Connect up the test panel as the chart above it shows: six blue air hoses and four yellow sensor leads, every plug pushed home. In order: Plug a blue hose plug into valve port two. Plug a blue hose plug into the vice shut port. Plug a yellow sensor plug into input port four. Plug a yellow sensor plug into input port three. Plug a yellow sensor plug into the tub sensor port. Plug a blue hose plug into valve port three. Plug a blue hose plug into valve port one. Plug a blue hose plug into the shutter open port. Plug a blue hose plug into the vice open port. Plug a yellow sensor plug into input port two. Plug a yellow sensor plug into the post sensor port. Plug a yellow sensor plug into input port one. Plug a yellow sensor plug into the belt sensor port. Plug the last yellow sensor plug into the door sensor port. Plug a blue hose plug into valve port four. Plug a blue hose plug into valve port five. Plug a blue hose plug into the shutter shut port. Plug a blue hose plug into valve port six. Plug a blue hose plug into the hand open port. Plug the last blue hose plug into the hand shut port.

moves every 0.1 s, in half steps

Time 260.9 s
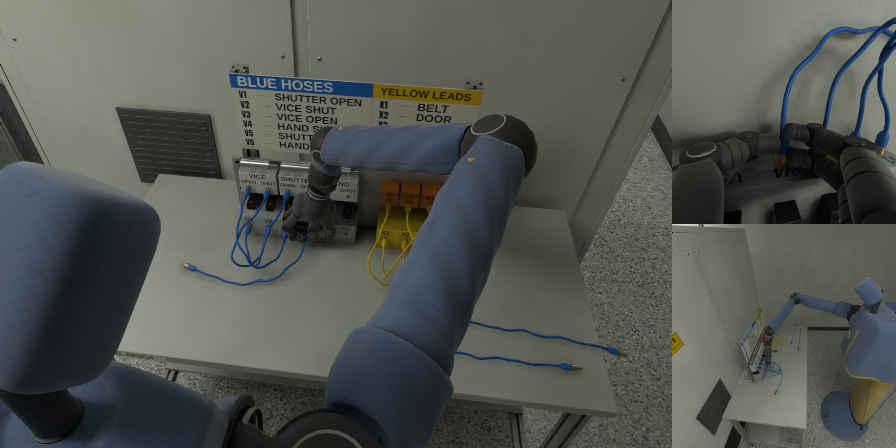C545 R480756496477597508403476509003t500484659i515508662m485513660e567624417

hold
hold
hold
R499496510e495496503
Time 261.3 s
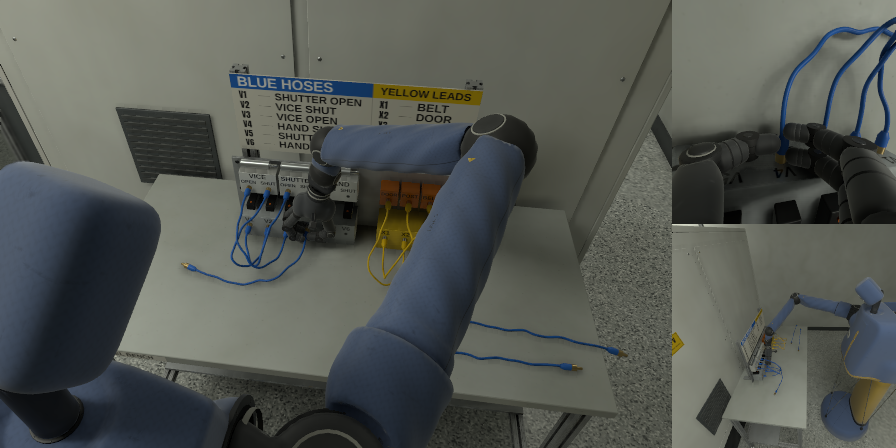C545 R480756496477597508403476509003t500484659i515508662m485513660e567624417

R497496504
R497496499
R497496495
R497496495
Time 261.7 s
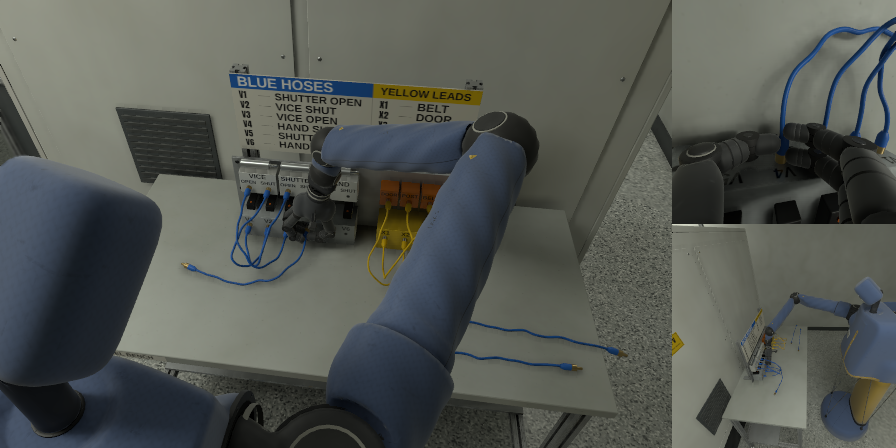C545 R480756496477597509403476509003t500485659i515508662m485513660e567623417

hold
hold
hold
Rt500518488i500484489m500485491
Rt500508494i500496494m500494496
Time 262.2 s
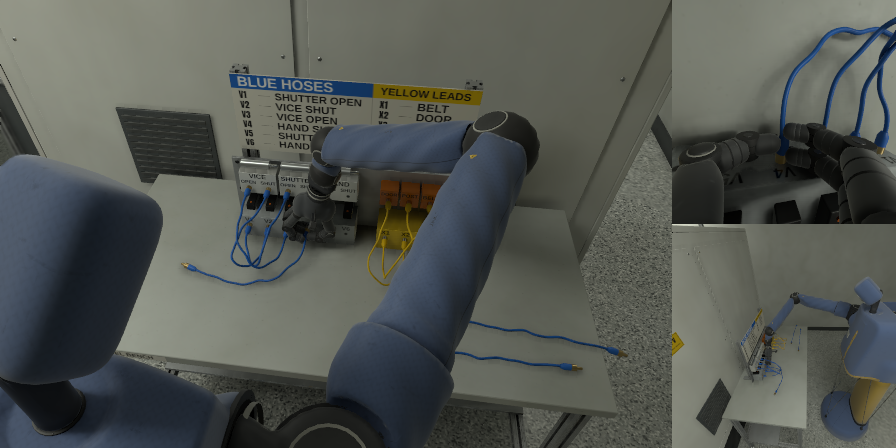C545 R480756496477597509403476509003t500484659i515508662m485513660e567622417

Rt500497499i500509497m500505499
Rt500492501i500513498m500509500
Rt500492501i500512498m500510500
Rt500493501i500508500m500507501
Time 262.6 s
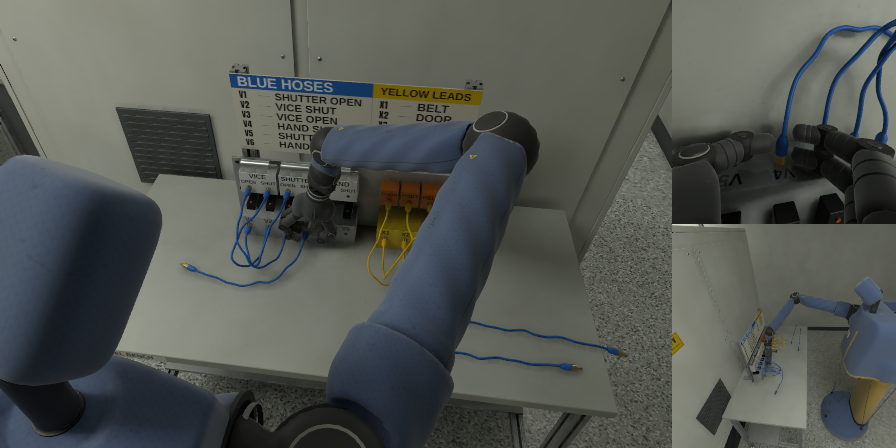C545 R480756495477597509403476509021t500477659i515521660m485521660e567622417

Rt500498499i500503500m500502500
hold
R497498499t500501500
R497498499
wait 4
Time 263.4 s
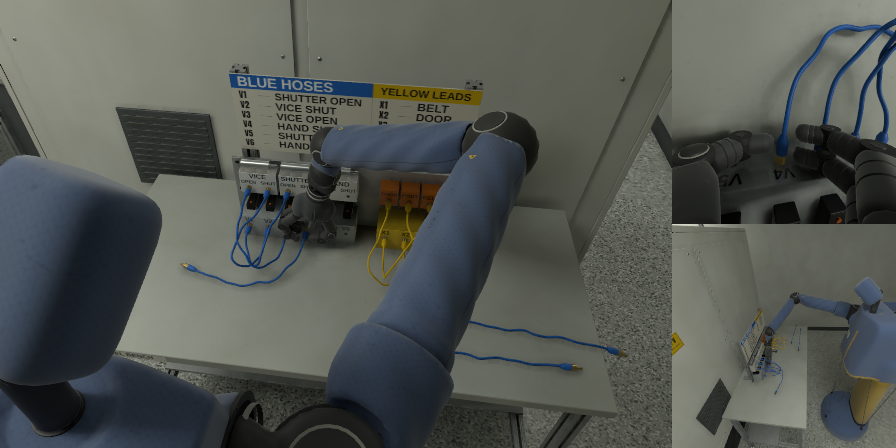C545 R480756495477597509403476509023t500477659i515522660m485522660e567623417

R498490496
R497480495
R501462493499500498500
R504442486498500492500
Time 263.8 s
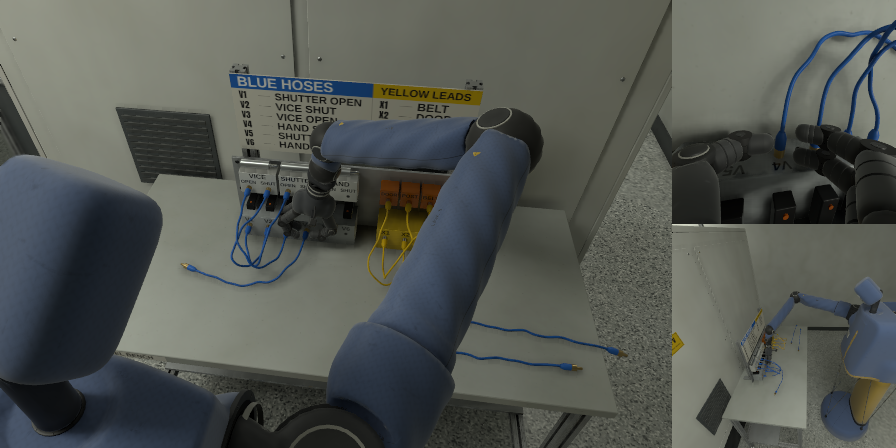C545 R480751495477597508403477509023t500477659i515522660m485522660e568620416

R513428477495498482500e474438503
R522428465491496475500e457422505
R528438455490492473500e462430502
R531456449492488477500e480452497
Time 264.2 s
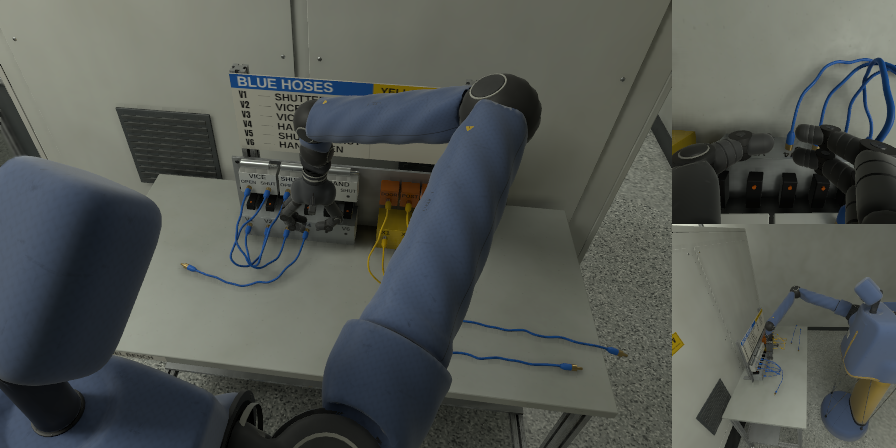C545 R486738487493600503400493506023t500477659i515522660m485521660e563605416

R541480437493478483500e504462486
R551498422496464488500
R557510408499448494500e562500464
R558518398498436496500e582522458
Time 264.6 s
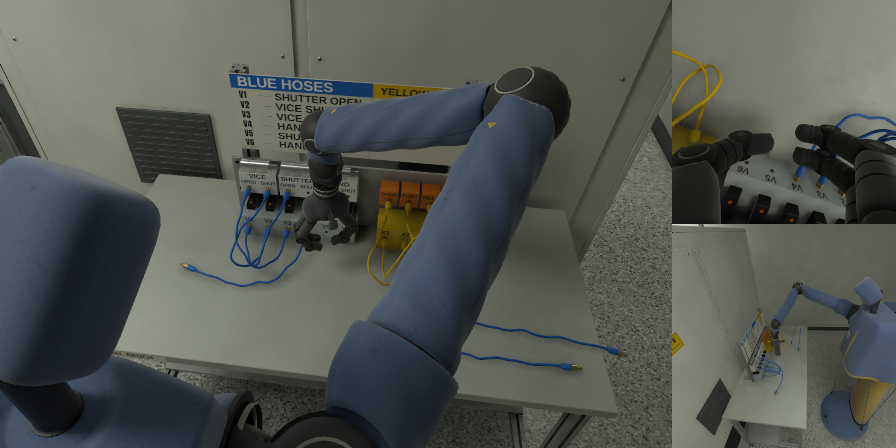C545 R497739470499600501403500476023t500477659i515522660m485521660e570600410

R562524396499430498500e577514454
R559526395499426498500e579516448
R557524396497426499500e583530444
R561524394497426499500e581528440
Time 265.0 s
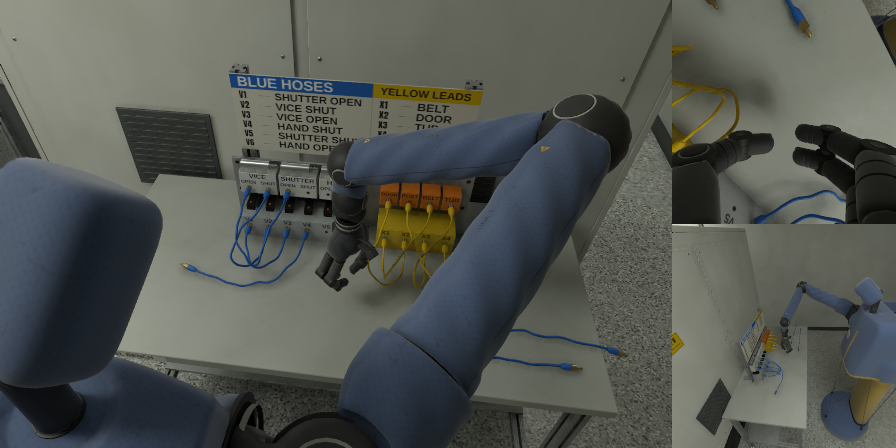C545 R510744448499600501430500429023t500477659i515522660m485521660e588604398

R562524396499428498500e573514438
R560524397499428498500e569506435
R558522401499434498500e574530430
R552518411499446498500e584566425
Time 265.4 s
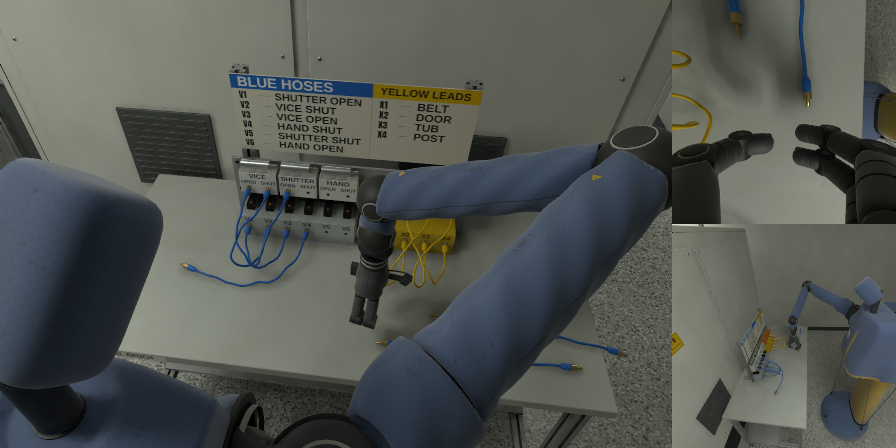C545 R523749427500600501473501404023t500477659i515522660m485521660e603607384

R542518427497462499500e573576433
R530512450497482499500e550556450
R514506472499494498500e530534468
R502500487
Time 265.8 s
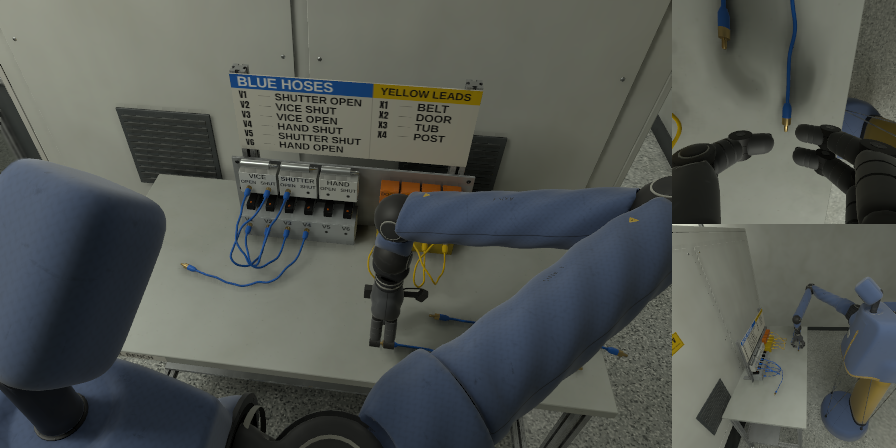C545 R529752417500600501486501401023t500477659i515522660m485521660e615619372

hold
hold
hold
hold
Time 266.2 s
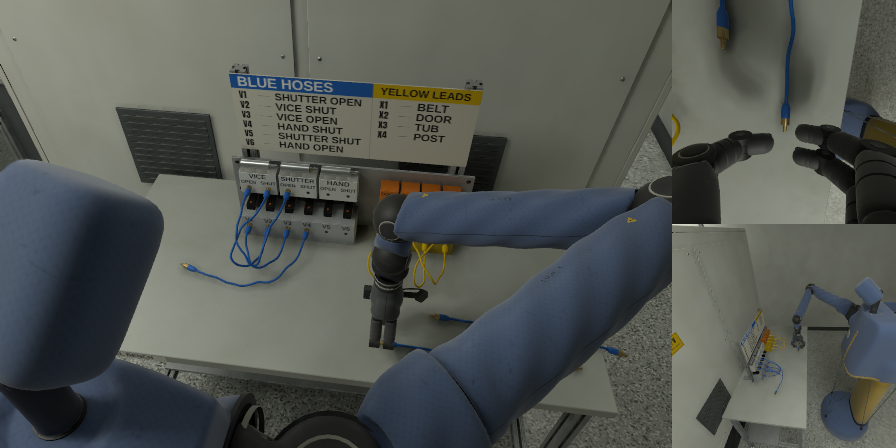C545 R529752417500600500486500401023t500477659i515522660m485521660e615619372

R499498498
R499498498
hold
hold
R510510497500498500500
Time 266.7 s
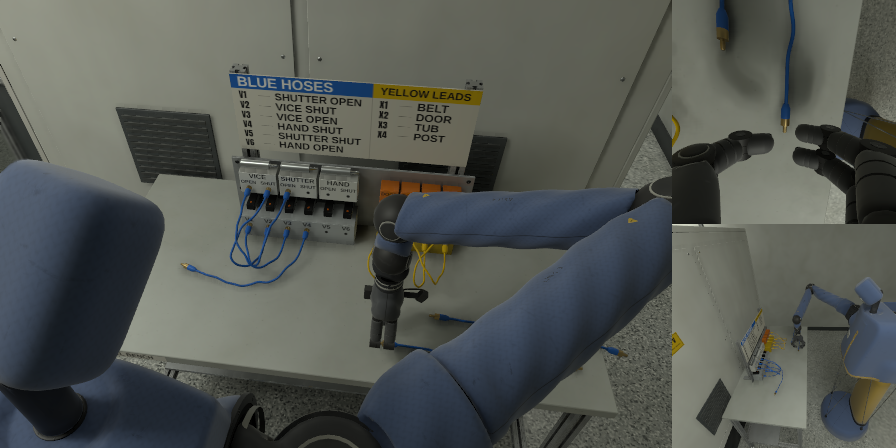C545 R530752417500600500486500401023t500477659i515522660m485521660e615619372

R520524496
R528536494500498500500
R527540495500496500500e522544477
R518540495e519556481
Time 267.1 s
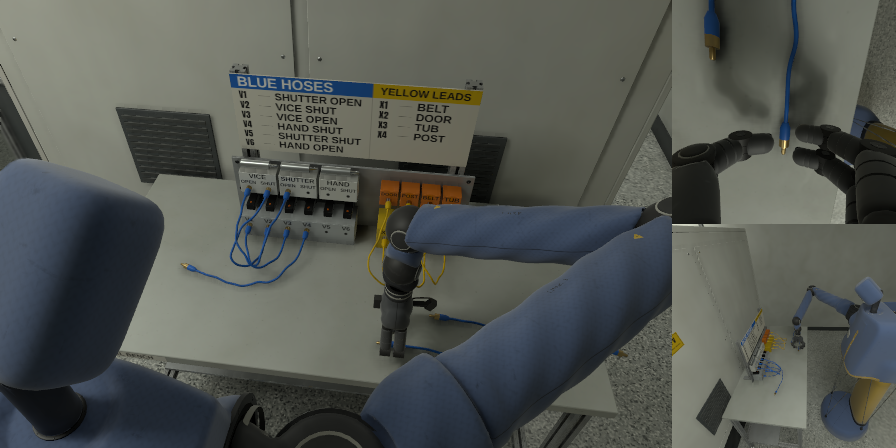C545 R535761416500600499488499401023t500477659i515522660m485521660e618625369

R510538497e515548485
R504530498
R499520498
R496508497
